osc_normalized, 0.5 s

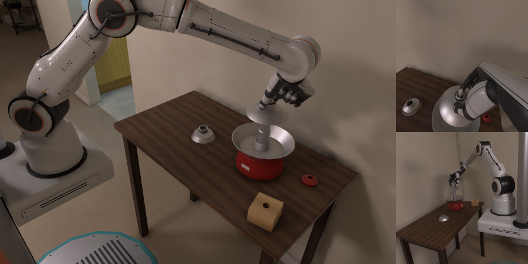R 644 -332 275, 0 45 -89, 100 0 0, 21, tips 22 39 176, 22 98 178, 9 64 89, -15 61 79, -31 59 72. Camera -99 -791 741, 56 60 -57, 73 -68 1

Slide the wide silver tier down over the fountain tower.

[0.001, -0.008, -0.357, 0.000, 0.000, 0.000, 0.91, 0.000, 0.000, 0.000, -0.006, 0.001, 0.000, 0.000, 0.000, 0.000, 0.000, 0.000, 0.000, 0.000, 0.000, 0.000]
